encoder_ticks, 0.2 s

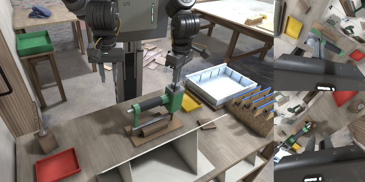R joints 128 24 -125 93 -71 34 -12, 558 -247 327, 0 0 -100, -25 -97 0, 28. L joints 125 -8 -134 80 -46 42 -151, 565 14 274, 0 0 -100, 46 -89 0, 3. Torso joints 756. Base. Camera 1093 -322 687, -75 25 -61, 31 95 1
3506,2326,624,3102,1241,2430,1909,28,3475,1954,526,2957,1522,2530,327,3,756,0,0,2048

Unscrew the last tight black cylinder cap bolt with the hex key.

3506,2325,624,3100,1241,2431,1909,28,3475,1952,518,2959,1535,2528,293,0,756,0,0,2048
